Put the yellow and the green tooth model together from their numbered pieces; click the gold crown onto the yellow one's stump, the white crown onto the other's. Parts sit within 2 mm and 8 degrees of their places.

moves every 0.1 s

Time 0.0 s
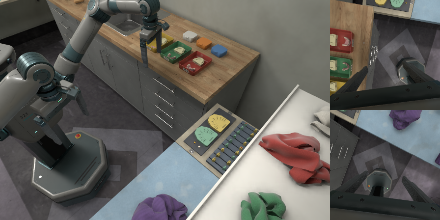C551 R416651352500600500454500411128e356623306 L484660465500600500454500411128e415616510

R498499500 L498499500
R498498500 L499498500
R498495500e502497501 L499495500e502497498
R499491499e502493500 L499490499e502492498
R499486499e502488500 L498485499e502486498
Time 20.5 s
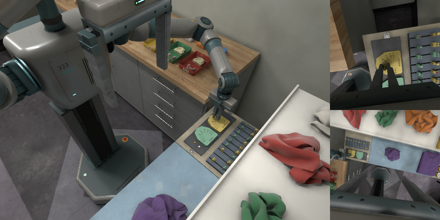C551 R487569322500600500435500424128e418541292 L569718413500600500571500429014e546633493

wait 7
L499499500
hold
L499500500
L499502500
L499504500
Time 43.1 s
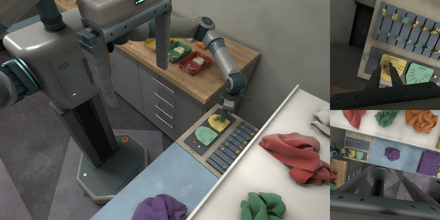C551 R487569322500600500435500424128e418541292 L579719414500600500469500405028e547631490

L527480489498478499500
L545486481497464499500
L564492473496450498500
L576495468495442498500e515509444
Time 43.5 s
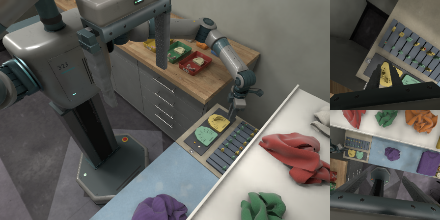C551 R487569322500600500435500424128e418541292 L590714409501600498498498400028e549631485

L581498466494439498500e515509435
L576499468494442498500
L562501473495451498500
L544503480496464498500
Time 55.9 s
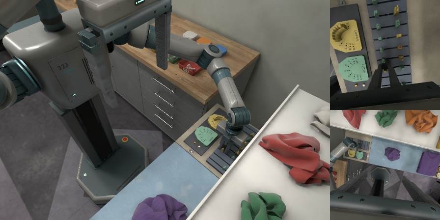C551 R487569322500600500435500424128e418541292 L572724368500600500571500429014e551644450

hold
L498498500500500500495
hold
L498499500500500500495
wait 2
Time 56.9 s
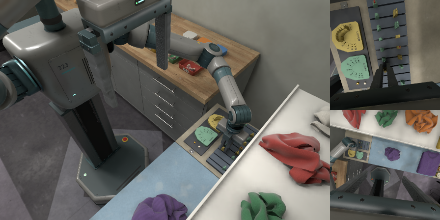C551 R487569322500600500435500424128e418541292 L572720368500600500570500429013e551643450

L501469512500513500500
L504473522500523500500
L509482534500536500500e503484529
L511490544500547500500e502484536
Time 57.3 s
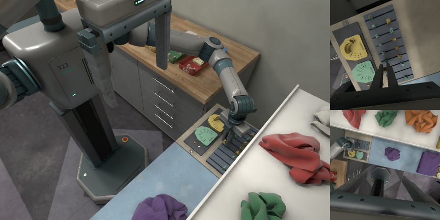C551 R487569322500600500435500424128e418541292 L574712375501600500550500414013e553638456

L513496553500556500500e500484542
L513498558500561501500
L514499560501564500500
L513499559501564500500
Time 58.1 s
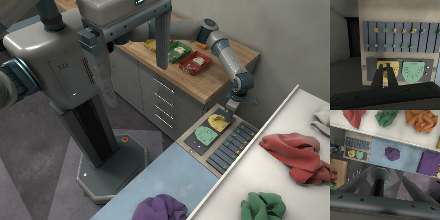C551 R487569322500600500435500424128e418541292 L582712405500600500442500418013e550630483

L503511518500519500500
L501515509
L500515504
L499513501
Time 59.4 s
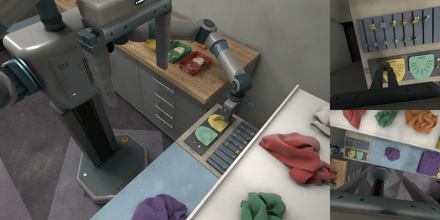C551 R487569322500600500435500424128e418541292 L584719410500600500430500429013e549632485

hold
hold
L498499500500501500500
hold
L498500501e501498498
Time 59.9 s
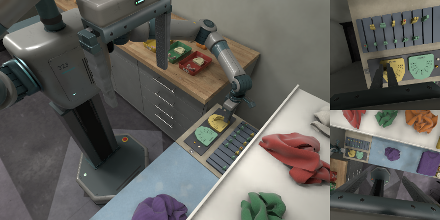C551 R487569322500600500435500424128e418541292 L583719409500600500429500429013e549632485

L498501501
L499503501
L499505500
L499506500
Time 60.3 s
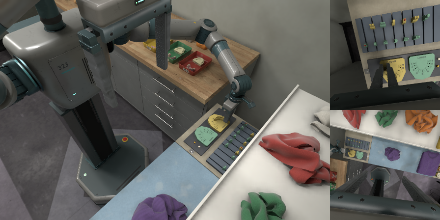C551 R487569322500600500435500424128e418541291 L583720410500600500429500430013e549632485

L499507500
L499507499
L499505499
hold
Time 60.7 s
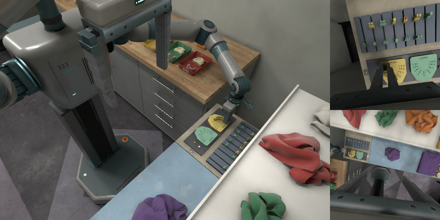C551 R487569322500600500435500424128e418541291 L583722410499600500429500430013e549633485

hold
L499500500500500499515
hold
hold
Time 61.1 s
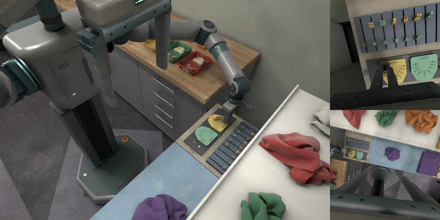C551 R487569322500600500435500424128e418541291 L583722410500600500429500430013e549633484

hold
hold
hold
L499498500
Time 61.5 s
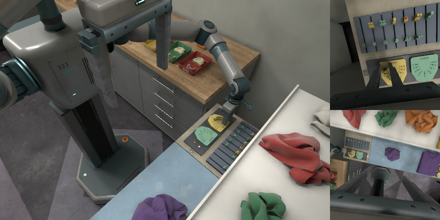C551 R487569322500600500435500424128e418541291 L583723409500600500429500430028e549633484

L498493500
L499486500
L500479499500501500500
L502474497500504500500
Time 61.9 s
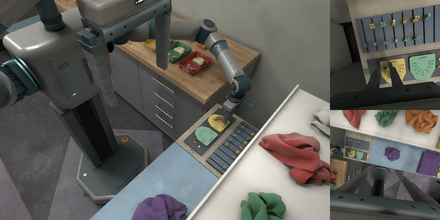C551 R487569322500600500435500424128e418541291 L583719410500600500429500430028e549632485

L507477492499513500500
L513483488499523499500
L521490481499536498500
L528495476499547497500
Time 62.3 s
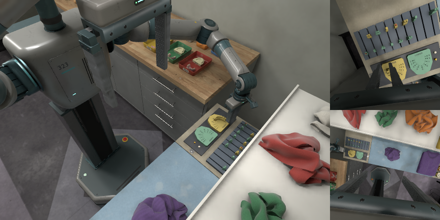C551 R487569322500600500435500424128e418541291 L587714407501600499417500445028e550630483

L534498472499556496500e510499465
L538498469499562495500
L539498468499564494500
L538498468499564494500
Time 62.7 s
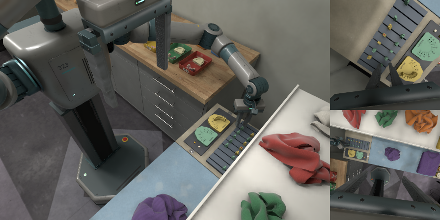C551 R487569322500600500435500424128e418541292 L598714397503600497400503502028e553630472

L535498470500560494500
L532499473500554493500
L525500478500543494500
L518503484500531495500
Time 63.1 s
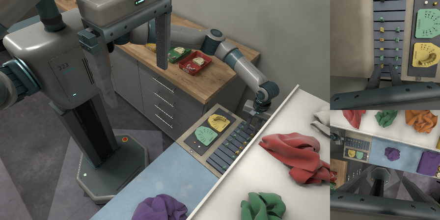C551 R487569322500600500435500424128e418541292 L609715388506600493422509561028e554631461

L511505491500519497500
L505506496
L501504499
L499502499500501499500
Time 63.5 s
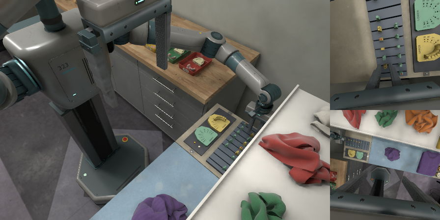C551 R487569322500600500435500424128e418541292 L611717386506600493430510570028e554632457

hold
hold
hold
L499505500
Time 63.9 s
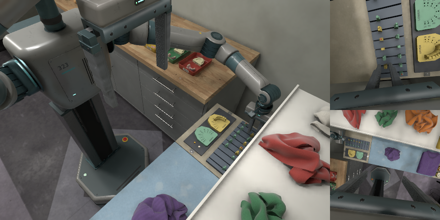C551 R487569322500600500435500424128e418541292 L611717386507599493430510570028e554633457

L499511499
L499517499
L499517499500500500496e499507489
L499513500
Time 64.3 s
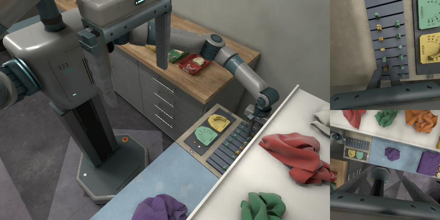C551 R487569322500600500435500424128e418541292 L611722386507600493430510570024e554635456

L499508500
hold
hold
hold
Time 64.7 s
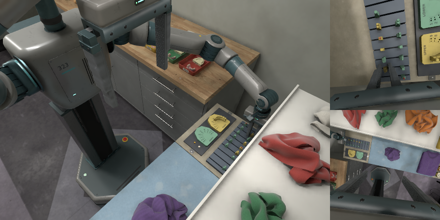C551 R487569322500600500435500424128e418541292 L611723386507599493430510570024e553635455

L499499500500500499496
hold
hold
L498498500500500500500
hold
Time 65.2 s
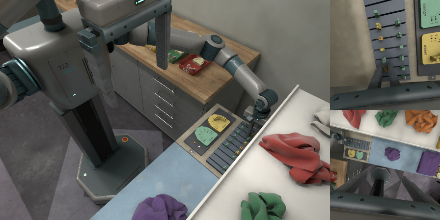C551 R487569322500600500435500424128e418541292 L611724386507599493430511570020e553635455

L498498500500500500494
hold
L499499500500500500495
hold
L499499500500500500495
hold
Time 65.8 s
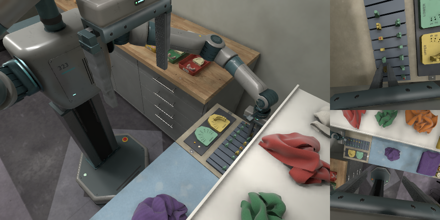C551 R487569322500600500435500424128e418541292 L611724386507599492430510570014e553635455

hold
L498493500
L498486500
L497476501500499500500
L493469503500497500500
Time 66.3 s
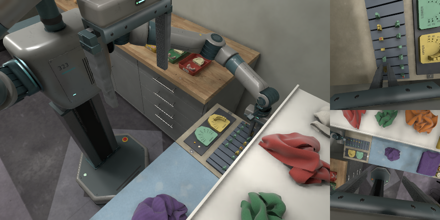C551 R487569322500600500435500424128e418541292 L611721386507599493430510570014e554634456

L482469508501492501500
L468473514501486503500
L452482522501479504500
L439489528501474505500e494493545
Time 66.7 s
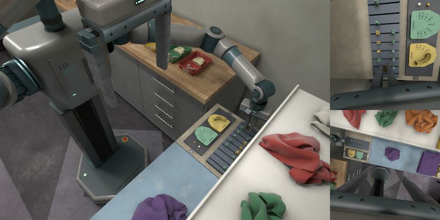C551 R487569322500600500435500424128e418541292 L602712390507600494420509559014e554630464

L429495533502469506500e491494549
L423498535502467506500e490494547
L424499534502467506500
L430500531503470505500
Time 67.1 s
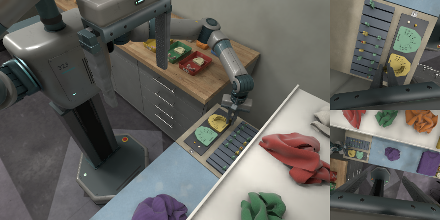C551 R487569322500600500435500424128e418541292 L583712399504600497406505533014e551628480

L443502526502476505500
L457506519502482504500
L474512512501489503500
L485516505501494502500
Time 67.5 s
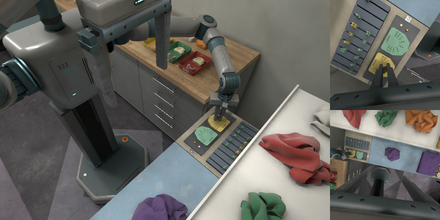C551 R487569322500600500435500424128e418541292 L569713406500600499401501512014e548628488

L494516502
L497513500
L498508500
L498504500
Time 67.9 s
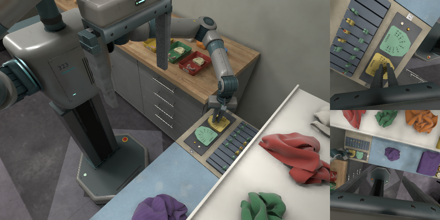C551 R487569322500600500435500424128e418541292 L568718407499600500400499509014e548630488

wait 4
L499499500
L499499501
L499500501
L499501501
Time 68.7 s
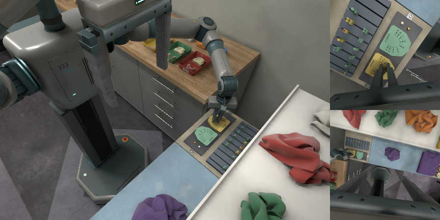C551 R487569322500600500435500424128e418541292 L568719407499600500400499509014e548630488

L499503501
L499504500
L499505500
L498506500
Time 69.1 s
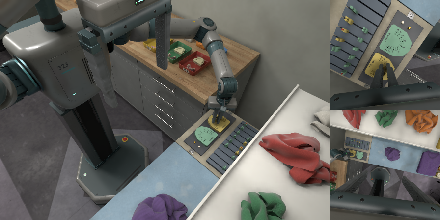C551 R487569322500600500435500424128e418541292 L568720407499600500400499509014e548631487

L499507500500500499500
L499508500
hold
hold
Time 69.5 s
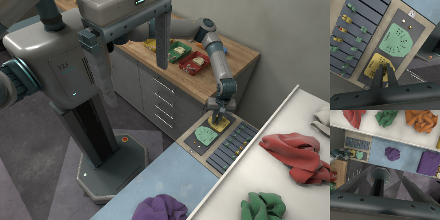C551 R487569322500600500435500424128e418541292 L568722407500600500400500509014e548632487

hold
L499501500500500500514
hold
hold
hold
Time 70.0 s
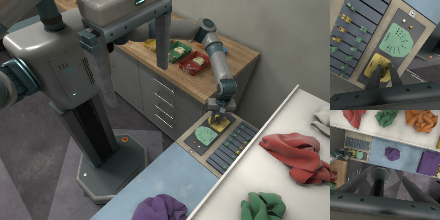C551 R487569322500600500435500424128e418541292 L568723407500600500400500509028e548632487

L498494500
L498489500
L499482498
L501476496500501500500
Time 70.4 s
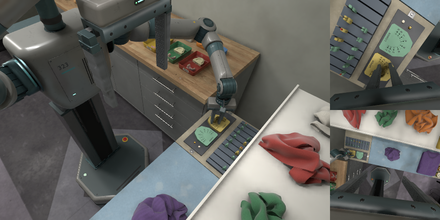C551 R487569322500600500435500424128e418541292 L568721407500600500400500509028e548631487

L504476488499505499500
L509480475499511499500
L515488459498518498500
L521494444498524497500e515503447
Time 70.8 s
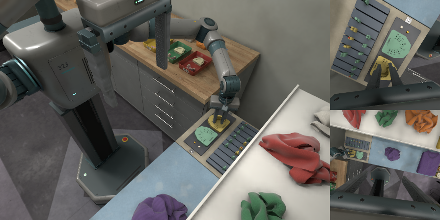C551 R487569322500600500435500424128e418541292 L570715402501600499402501518028e550630483

L526497433498529496500
L529497426498532495500
L529497425498533494500
L528497428498532494500
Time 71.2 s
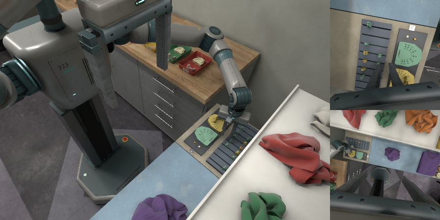C551 R487569322500600500435500424128e418541292 L578714380503600496412505547028e554632464

L524498437498527494500
L518501450498521495500
L512504467499514496500
L506506481499508498500
